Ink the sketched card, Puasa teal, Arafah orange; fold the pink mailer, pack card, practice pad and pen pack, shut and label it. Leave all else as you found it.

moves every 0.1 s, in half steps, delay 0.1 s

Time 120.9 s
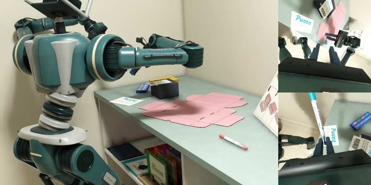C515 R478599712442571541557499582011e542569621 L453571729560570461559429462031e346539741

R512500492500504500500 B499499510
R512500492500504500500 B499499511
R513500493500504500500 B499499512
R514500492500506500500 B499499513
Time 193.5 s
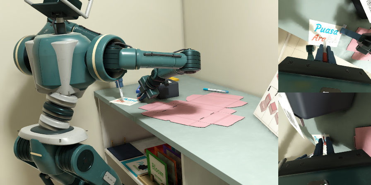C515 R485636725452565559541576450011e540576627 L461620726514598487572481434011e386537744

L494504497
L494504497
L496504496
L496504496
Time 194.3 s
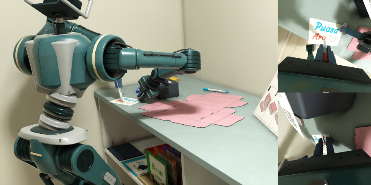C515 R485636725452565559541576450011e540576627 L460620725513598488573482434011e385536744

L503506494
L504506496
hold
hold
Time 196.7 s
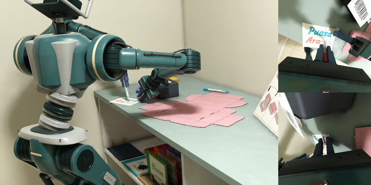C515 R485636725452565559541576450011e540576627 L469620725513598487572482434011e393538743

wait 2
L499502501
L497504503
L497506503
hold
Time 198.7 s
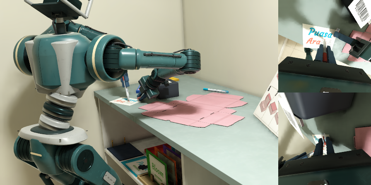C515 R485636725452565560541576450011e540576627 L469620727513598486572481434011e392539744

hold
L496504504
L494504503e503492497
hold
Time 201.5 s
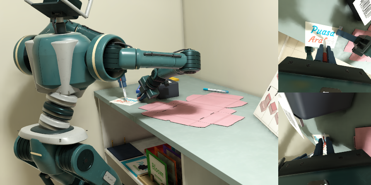C515 R485636725452565559541576450011e540576627 L465620726514598487572481434011e389537744

hold
L497504497
L496504496
L496506496
L494506497
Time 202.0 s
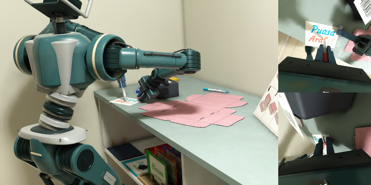C515 R485636725452565559541576450011e540576627 L465620726514598488572481434011e389537744

L493504496
L493504496
L496504496
L496504496
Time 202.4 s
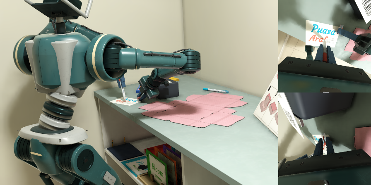C515 R485636725452565559541576450011e540576627 L464620725514598487572481434011e389537744

L496504496
L494504497
hold
L494506497
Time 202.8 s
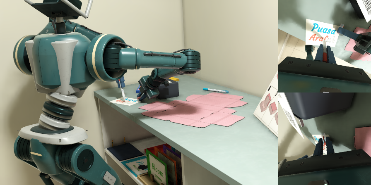C515 R485636725452565559541576450011e540576627 L463620725514598487572481434011e388537744

hold
L494506497
L494506497
L493506496
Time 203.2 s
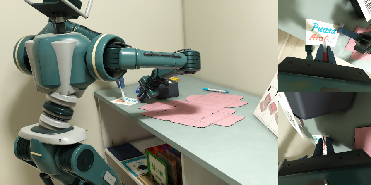C515 R485636725452565559541576450011e540576627 L463620724514598488572481434011e388537744

hold
L494506497
L494504497
L494504497
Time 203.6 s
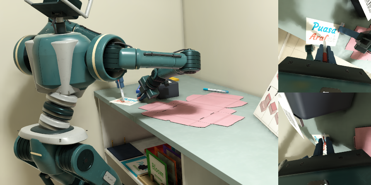C515 R485636725452565559541576450011e540576627 L462620724514598487572481433011e387536744

L494504497
L494504497
L494504497
L494504497
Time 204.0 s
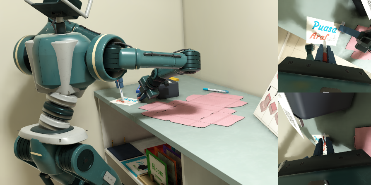C515 R485636725452565559541576450011e540576627 L462620723514598487572481434011e387536744

hold
L496506498
L496506498
L494504497
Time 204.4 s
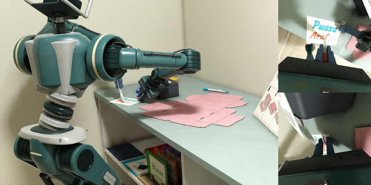C515 R485636725452565559541576450011e540576627 L461620723514598487572481434011e386536744

L494504497
L496504498
L496504498
hold
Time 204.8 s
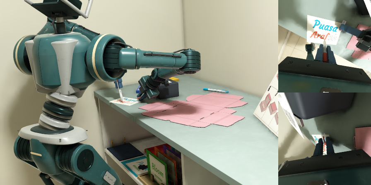C515 R485636725452565559541576450011e540576627 L460620723514598487572481434011e386536744

L497502500
L499498499
L503496503
L508494506
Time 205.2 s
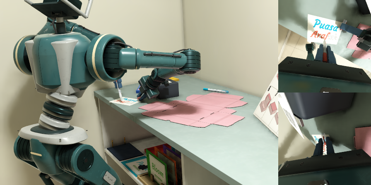C515 R485636725452565559541576450011e540576627 L460620723513598487572482434011e386536744

L514498509
L517500512
L515500510
L513500507
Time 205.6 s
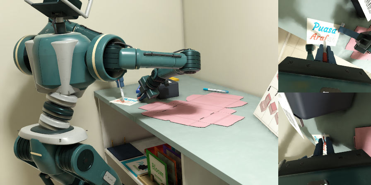C515 R485636725452565559541576450011e540576627 L463619725513598487572482433011e388537744

L507502504
L501504501e504494496
Le503494497
hold
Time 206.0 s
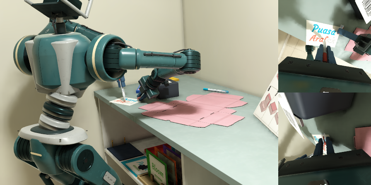C515 R485636725452565559541576450011e540576627 L464620725513598487572482434011e389537744

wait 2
L501502501
hold
L501504501
L501506501
hold
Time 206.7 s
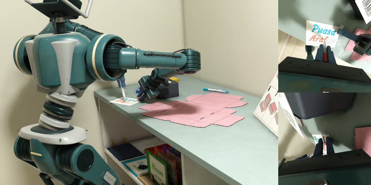C515 R485636725452565559541576450011e540576627 L464620726513598487572482434011e389537744

hold
L500506500
hold
L501506499
L504506499
L506506497
L507506496
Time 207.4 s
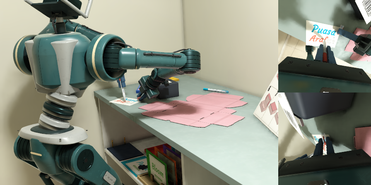C515 R485636725452565559541576450011e540576627 L464620726512598487573483433011e390537744

L507504496
L509504497
hold
L506504497
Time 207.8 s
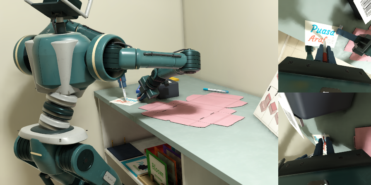C515 R485636725452565559541576450011e540576627 L465620725512598487572482433011e391537743

L506504497
L506504497
L504506496
L504506496
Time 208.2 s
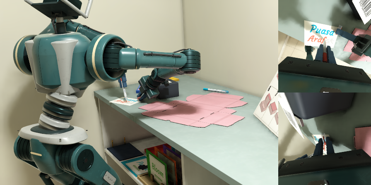C515 R485636725452565559541576450011e540576627 L466620725512598487573482433011e391537743

hold
L504504496
L503502497
L503498497
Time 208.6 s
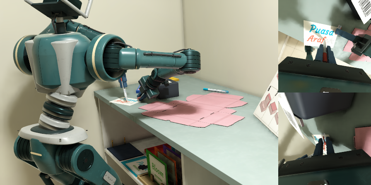C515 R485636725452565559541576450011e540576627 L466620724513598488572482433011e392537743

L503496497
L507496496
L510498493
L512500489
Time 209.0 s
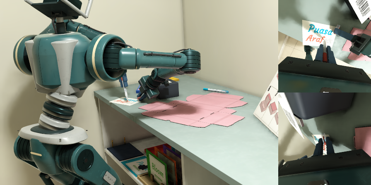C515 R485636725452565559541576450011e540576627 L468619723513598487572482434011e393537743

L512500492
L509502495
L506504497
L503504500
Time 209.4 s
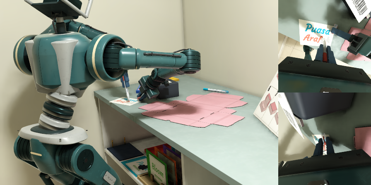C515 R485636725452565559541576450011e540576627 L470620721513598487572482433011e395537742

hold
hold
L501502501
L501504501
L501504501
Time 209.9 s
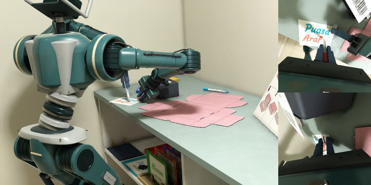C515 R485636725452565559541576450011e540576627 L470620722513598487572482434011e395538742

L501504501
L500506500
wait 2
L499506501
L498506504
